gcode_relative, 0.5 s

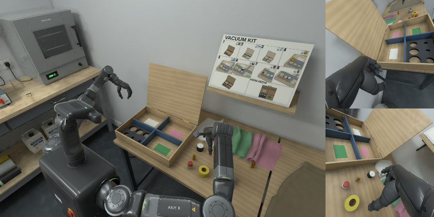R 542 -337 177, 0 0 -100, 77 64 0, 71, tips 15 -12 123, 15 106 124, 6 43 75, -10 40 66, -22 39 59. L 636 366 177, -15 -9 -98, -57 82 1, 31, tips 15 -23 124, 21 -70 125, 4 -70 125, -12 -70 121, -27 -72 109. Base. Camera -85 -551 903, 63 49 -60, 58 -81 -6

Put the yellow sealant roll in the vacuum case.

T1 G91 G1 X-26.0 Y-13.0 Z-31.9 A-0.1 B0.1 C1.8 S47.4
T1 M100 (thumb) 0.0 18.4 1.5
T1 M100 (index) -0.2 -14.2 1.0
T2 G91 G1 X0.1 Y0.3 Z-0.1 A0.0 B0.0 C0.0 S31.6
